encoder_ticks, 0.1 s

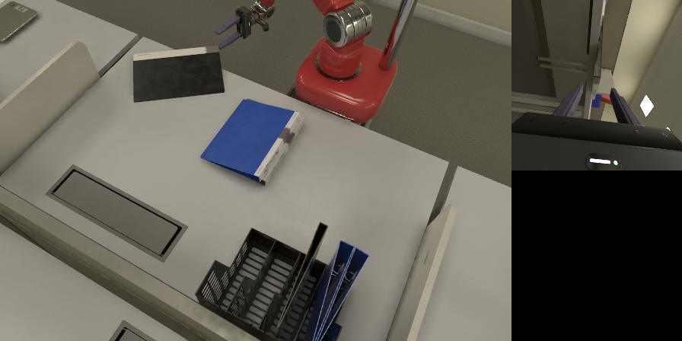R joints 118 64 104 -103 -91 -78, 49 -513 15, 96 -26 -2, 2 -1 100, 66. Camera 1155 269 1171, -45 -25 -86, -48 88 0
3390,2778,3228,879,1009,1160,66

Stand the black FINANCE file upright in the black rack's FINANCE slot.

3387,2796,3209,869,990,1152,66
